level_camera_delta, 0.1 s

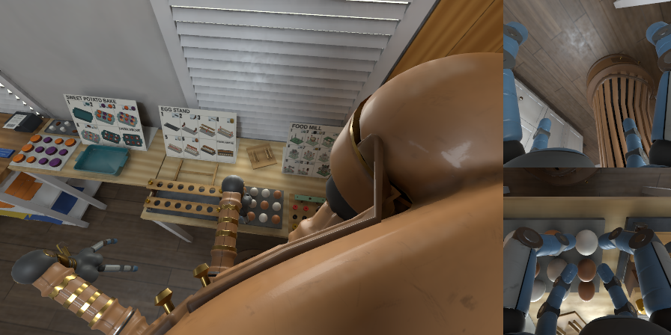R -64 903 286, 0 100 0, -61 0 79, 51, tips 0 -35 179, 35 0 179, 0 35 179, -35 0 179. L -569 861 33, 0 100 0, -7 0 100, 195, tips 0 110 179, 110 0 179, 0 -110 179, -110 0 179. Base. Camera 991, 0 86 50, 100 0 0

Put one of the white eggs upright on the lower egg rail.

R500507500t500500500i500500500m500500500r500500500 L500500500 B500500500
